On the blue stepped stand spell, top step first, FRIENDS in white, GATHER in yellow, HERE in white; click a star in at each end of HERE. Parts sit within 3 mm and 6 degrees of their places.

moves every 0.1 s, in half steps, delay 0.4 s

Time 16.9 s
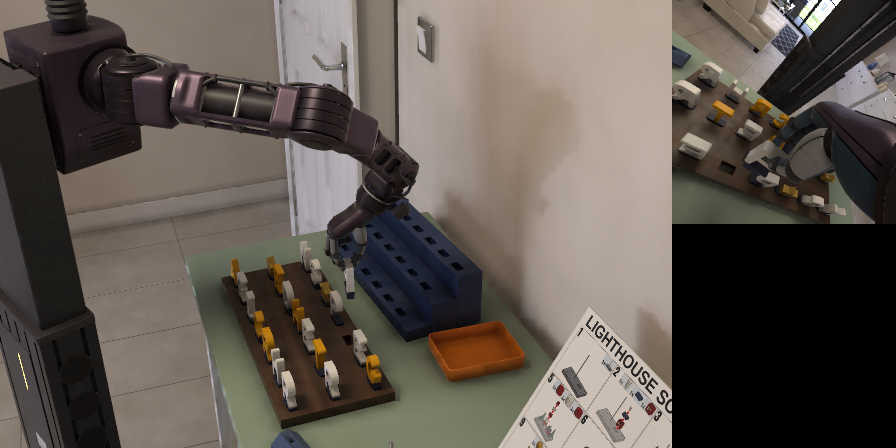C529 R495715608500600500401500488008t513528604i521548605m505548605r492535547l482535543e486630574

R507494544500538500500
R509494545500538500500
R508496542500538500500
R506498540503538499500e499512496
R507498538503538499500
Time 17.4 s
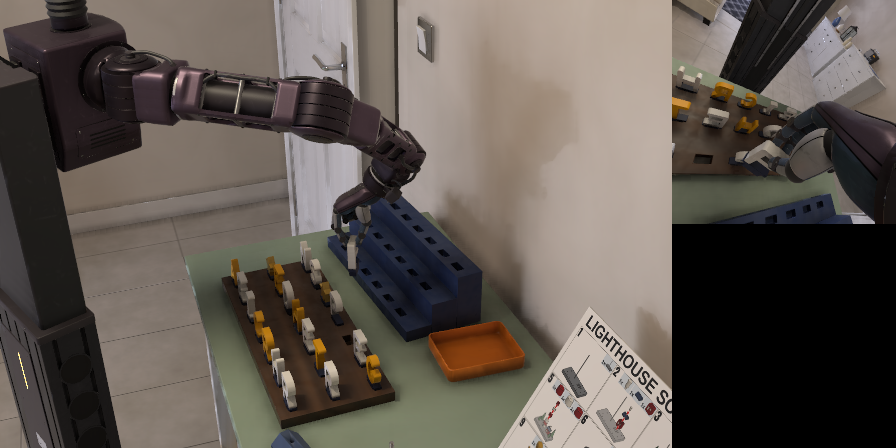C529 R497710619500600499403500523008t513528604i521548605m505548605r491536547l482535543e487628576

R507496538500538500500e496514492
R506496540500538500500
R504498539501538498500
R504498539501538498500
R505498537500538500500
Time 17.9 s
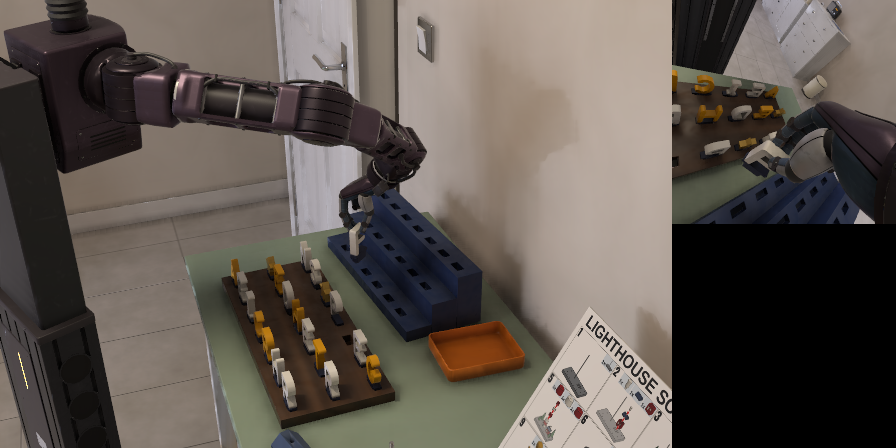C529 R500710629500600500414500552008t513528604i521548605m505548605r491536547l482535543e487630576

R505498537502538501500
R505496537503538499500
R504496535501538498500
R504498535500538500500
R507496536500538500500
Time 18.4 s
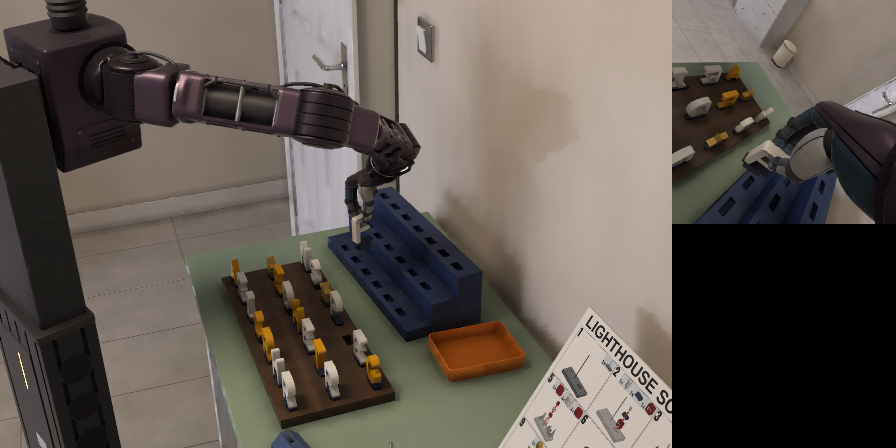C529 R502709640499600499440500580008t513528604i521548605m505548605r491536547l482535543e487631577

R507496536500538500500t502521492i497488495
R506494535501538498500
R505496537501538498500
R507496538500538500500e506476533
R506496540500538500500e506472542
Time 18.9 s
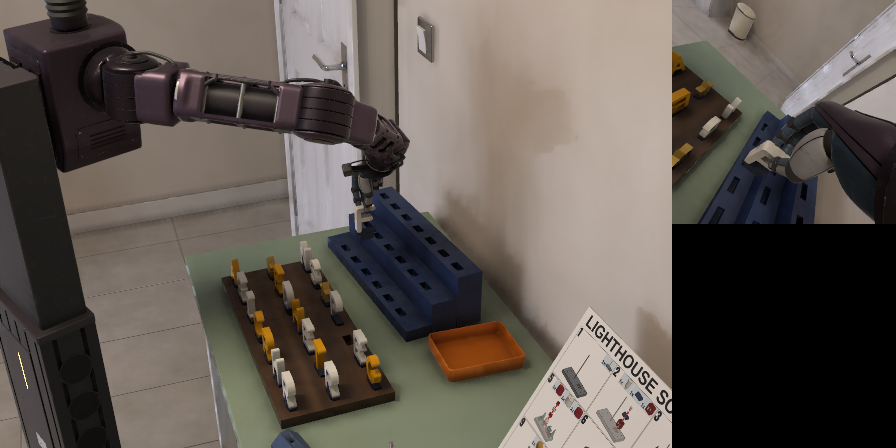C529 R504709650499600500471500596008t513528604i521548605m505548605r491536547l482535543e487630579

R507496538501538498500e503460556
R504496533501532498500e501454563
R500498525500524500500e499462556
R500496521499520502500e497480535
R499498523499524502500e501510511
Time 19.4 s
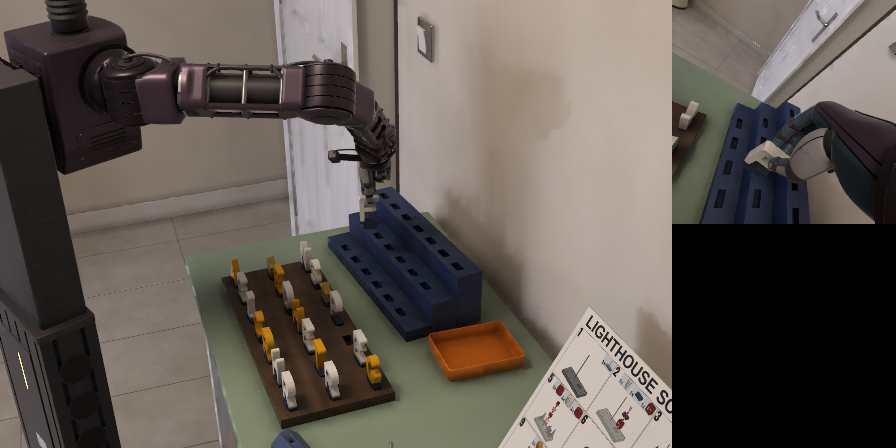C529 R506708658499600500502500600008t512527604i520548605m505548605r491536547l482535543e489624587

R504496533500532500500
R509496538501538498500
R512496542501540498500
R509496543501538498500
R508496547501538498500
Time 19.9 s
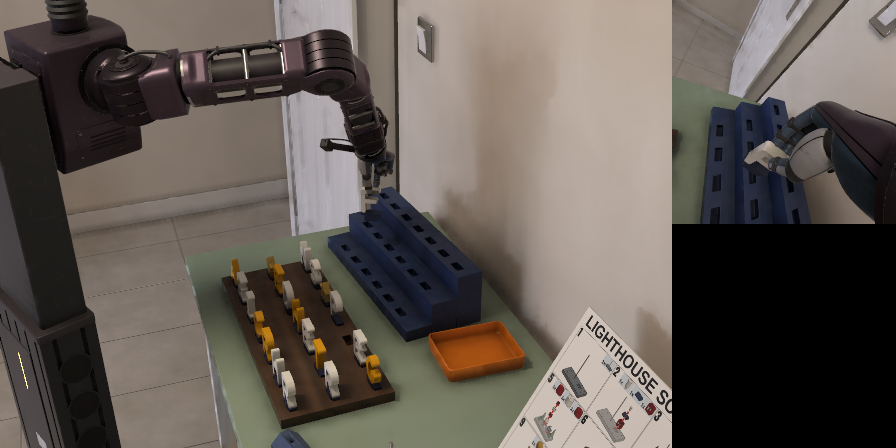C529 R507708666499600500528501596008t512527604i520548605m505548605r491536547l482535543e489617598

R508494547501538498500
R508496547500538500500
R508498547500538500500
R510496549500538500500
R508496553501538498500
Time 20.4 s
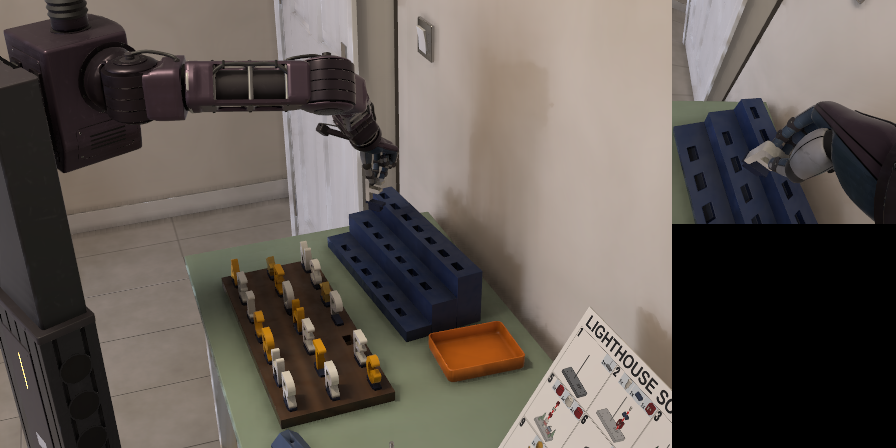C529 R510707676500600500556500583008t512527604i520548605m505548605r491536547l482535543e489628602

R509496557501538498500
R509500557501536498500
R510502556501526498500
R508506549499516497500
R504512535
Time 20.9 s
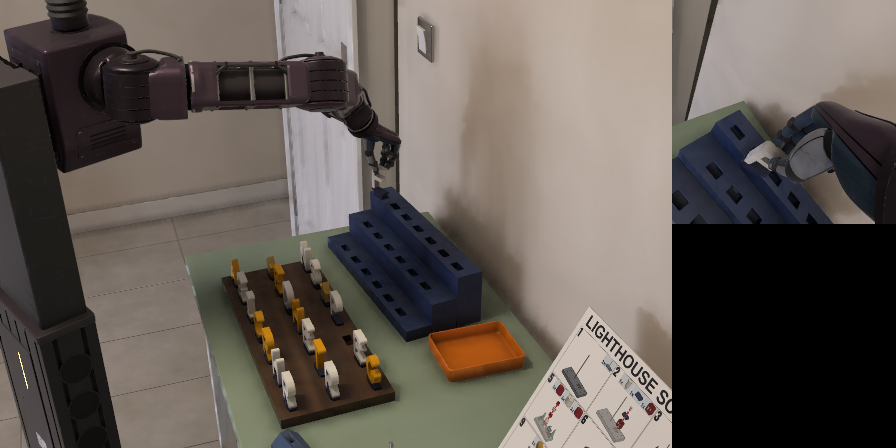C529 R514706690499600500583501556008t512527604i520548605m505548605r491536547l482535543e485632617

R501516523500502500500
R500516513
R500512506
R497506503501500498500
hold
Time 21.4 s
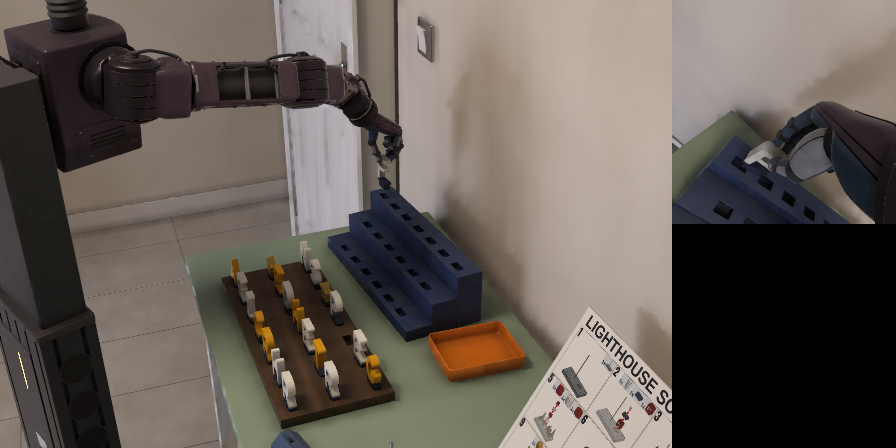C529 R516708703500600500593500538008t512527604i520548605m505548605r491536547l482535543e476638634

hold
hold
hold
hold
hold
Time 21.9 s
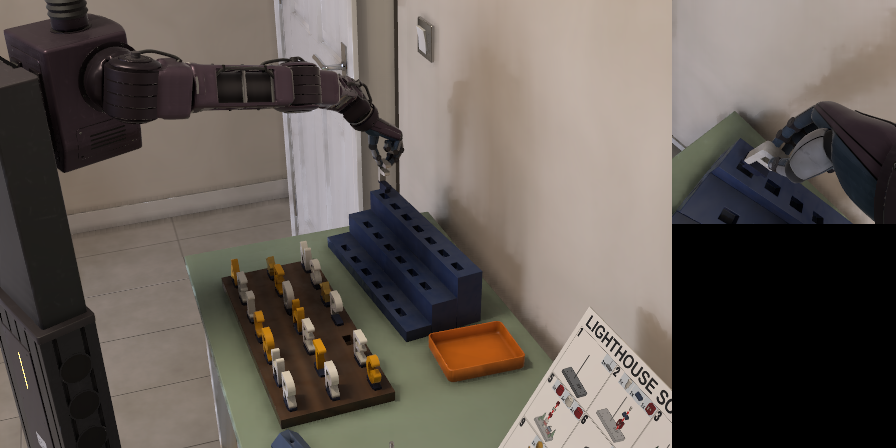C529 R516711705500600500593500538008t512527604i520548605m505548605r491536547l482535543e474641637

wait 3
R497502501
R497508503
R495510503500498500500
R496512501
R496510499
R496510501
R496510501
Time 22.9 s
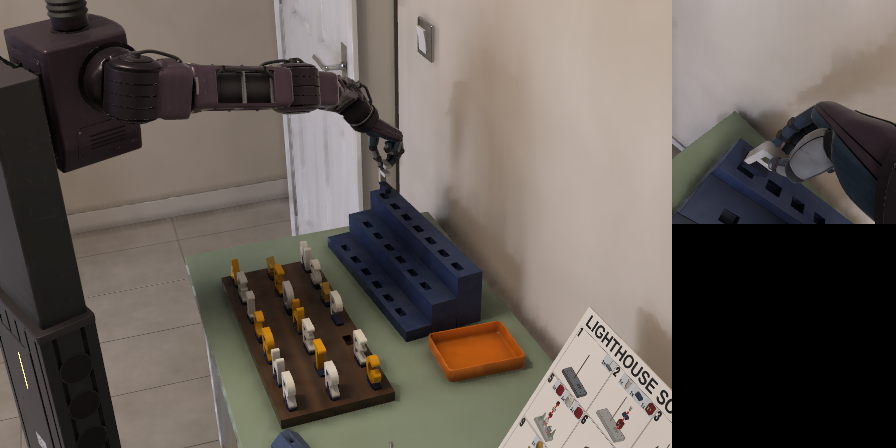C529 R517712705500600500593500537008t512527604i520548605m505548605r491536547l482535543e473642637

R496510499
R496510499
R498510499
R498510499
R498508499
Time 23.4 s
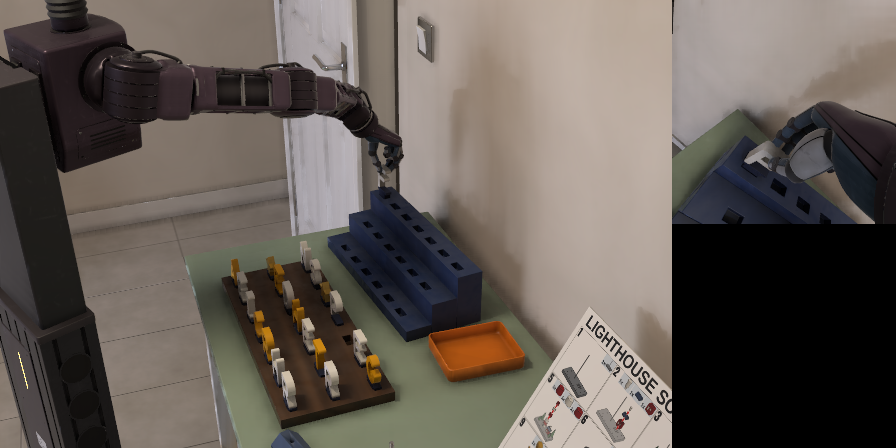C529 R516715705500600500592500538008t512527604i520548605m505548605r491536547l482535543e472644638

hold
hold
hold
hold
R497500501
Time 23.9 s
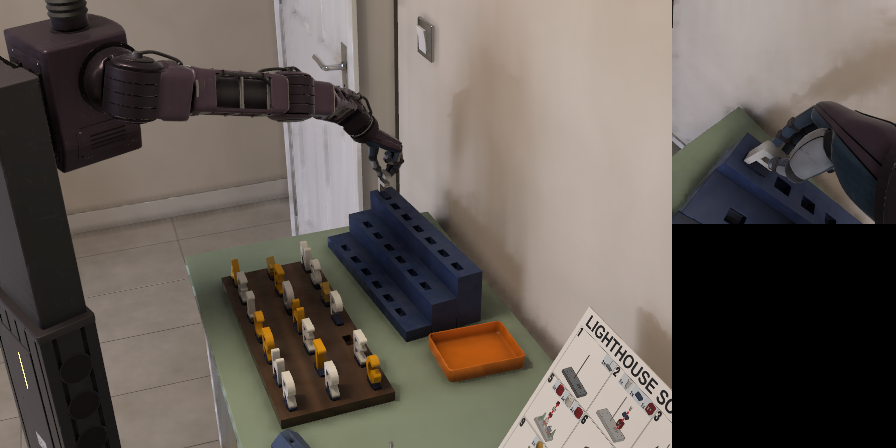C529 R516718705500600500592500538008t512527604i520548605m505548605r491536547l482535543e471646639

R497502501
hold
R498504499
R498506499
R497498501
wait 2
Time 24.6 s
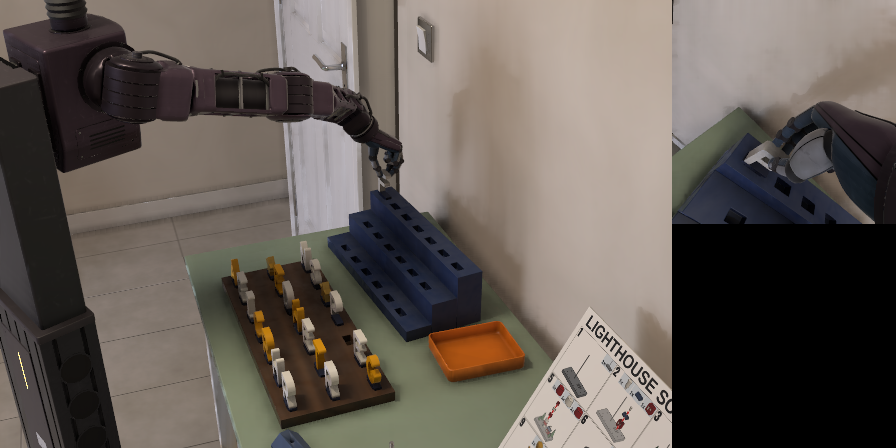C529 R516718705500600500592500538008t512527604i520548605m505548605r491536547l482535543e470646639

Rt504522491
R496500499
hold
Rt503519493i497490496m500492496
Rt501508498i499496499m500496499
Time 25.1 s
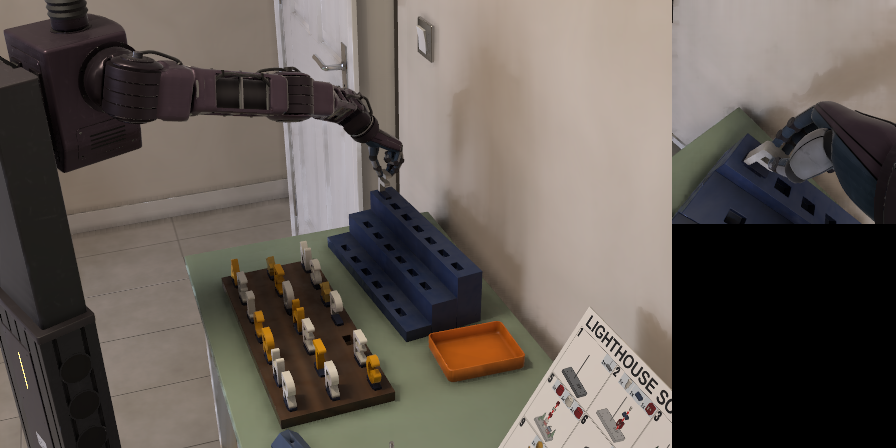C529 R517718705500600500592500538008t512527604i520548605m505548605r491536547l482535543e470646639

Rt500499500i500501500m500501500
Rt500497500i501503500m500503500
Rt500496500i501505500m500505500
Rt500490500i501512500m500512500r500499503l500499503
R496498501t500493500i500510500m500510500
Rr500498506l501498505
